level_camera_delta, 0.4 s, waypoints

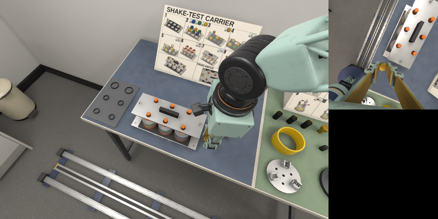R 152 558 219, 0 100 1, 10 -1 99, 28. Base. Camera 680, 0 86 52, 100 0 0

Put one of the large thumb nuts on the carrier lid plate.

R499488507499470500472 B500500500
